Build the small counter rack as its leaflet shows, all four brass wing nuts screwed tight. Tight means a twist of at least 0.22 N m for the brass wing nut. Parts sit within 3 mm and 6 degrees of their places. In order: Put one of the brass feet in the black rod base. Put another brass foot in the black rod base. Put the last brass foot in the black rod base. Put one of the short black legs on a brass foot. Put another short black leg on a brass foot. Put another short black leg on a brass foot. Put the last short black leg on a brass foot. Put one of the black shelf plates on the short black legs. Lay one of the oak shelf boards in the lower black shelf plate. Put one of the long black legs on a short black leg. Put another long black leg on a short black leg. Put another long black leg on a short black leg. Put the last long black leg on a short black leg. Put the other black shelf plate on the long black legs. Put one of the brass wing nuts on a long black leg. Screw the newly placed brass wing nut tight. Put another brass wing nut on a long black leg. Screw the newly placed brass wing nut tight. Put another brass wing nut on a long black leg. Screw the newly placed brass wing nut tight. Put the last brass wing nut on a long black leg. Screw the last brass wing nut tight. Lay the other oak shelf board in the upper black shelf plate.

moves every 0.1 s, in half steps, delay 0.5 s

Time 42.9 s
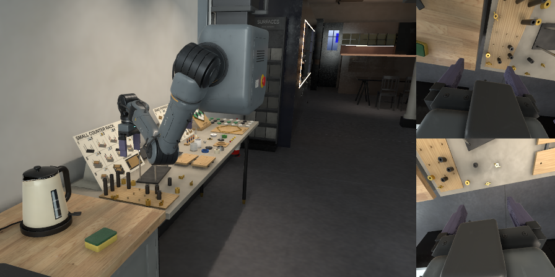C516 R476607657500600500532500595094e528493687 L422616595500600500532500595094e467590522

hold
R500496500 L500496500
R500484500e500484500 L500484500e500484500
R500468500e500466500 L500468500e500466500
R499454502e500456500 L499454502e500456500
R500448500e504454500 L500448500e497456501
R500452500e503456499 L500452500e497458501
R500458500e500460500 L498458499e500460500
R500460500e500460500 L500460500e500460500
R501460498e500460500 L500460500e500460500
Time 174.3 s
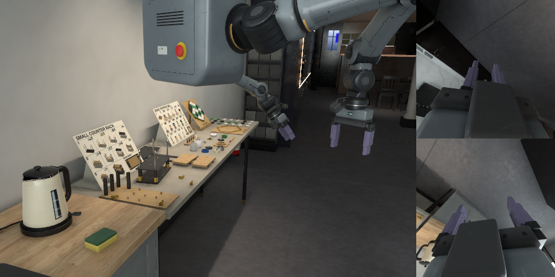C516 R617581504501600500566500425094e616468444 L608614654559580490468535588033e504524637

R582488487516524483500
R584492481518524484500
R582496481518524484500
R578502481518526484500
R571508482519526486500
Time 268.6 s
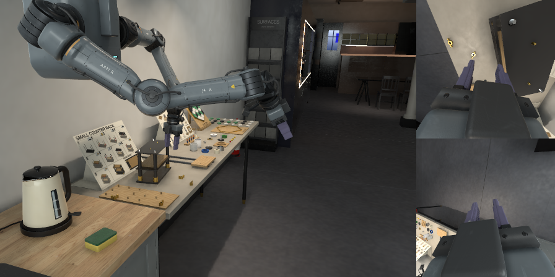C516 R573576531551581529503532405034e466540484 L457635675491600502417492555050e433498690

L514536504502464496500e522526490
L514536504502464496500
L518536503502464496500
L511538505501464498500
L512536503502464496500
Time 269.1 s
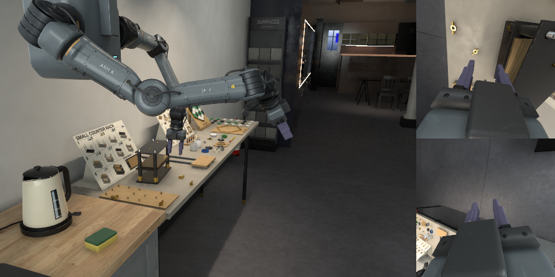C516 R573576531551581529503532405034e466540484 L462644676494600500403494522050e437505688

L514536504502462496500
L514536504502462496500
L514534504501464498500
L512532503501466498500
L510530502502470496500
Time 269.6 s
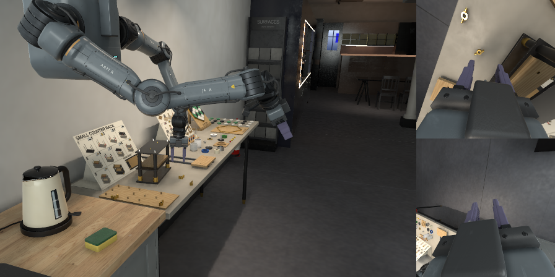C516 R573576531551581529503532405034e466540484 L466654677496600499401496487050e442513685

L508520501501480498500
L504510502500490500500
L504504502
hold
hold
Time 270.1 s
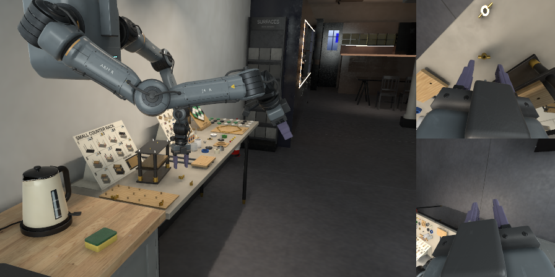C516 R573576531551581529503532405034e466540484 L469664678499600500411499454050e445522681

hold
L497522501500496500500
L496544498500494500500
L497548497500496500500
L500538500
L500526500501498498500
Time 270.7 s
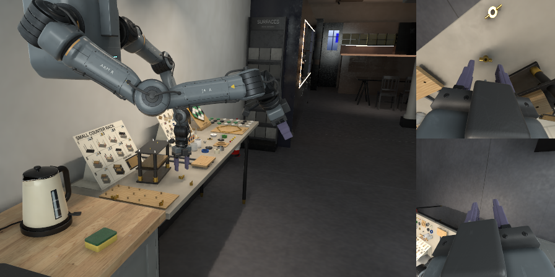C516 R573576531551581529503532405034e466540484 L470666678500600500415500448050e445525680

L500516500
L500508500
hold
hold
L500500500500500500460
